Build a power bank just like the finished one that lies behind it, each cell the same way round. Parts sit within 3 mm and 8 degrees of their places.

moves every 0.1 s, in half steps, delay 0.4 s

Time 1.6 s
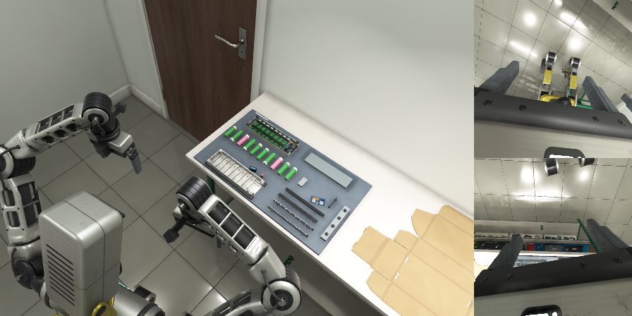C554 R477716339501600501410500543110e527695298 L417699385500600500590500457110e355678371

B549500501
B556500501
B561500501
B564500500
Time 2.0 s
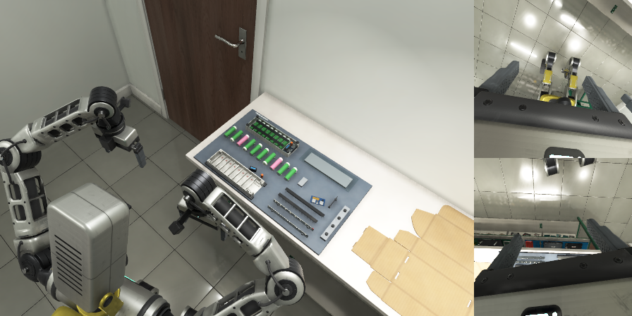C554 R482716348501600501410500544110e531695307 L422699395500600500590500456110e360678381

B565500500
B563500501
B559500501
B553500501
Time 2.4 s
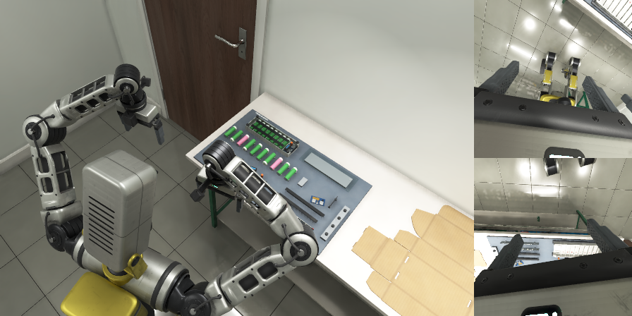C554 R493716371500600501410500543110e543695331 L434699418500600500590500457110e371678404

B545500500
B534500500
B523500500
B511500500
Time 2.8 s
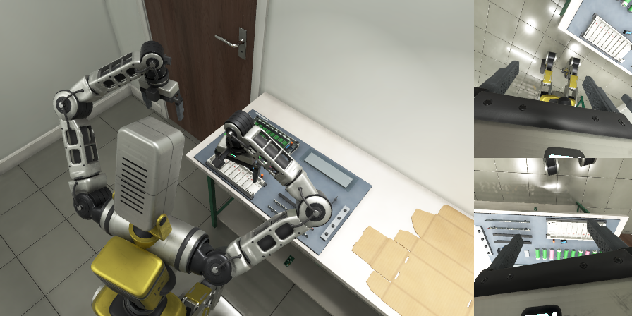C554 R504716395500600501410500543110e554695355 L445699442500600499590500457110e382678427

hold
hold
hold
hold
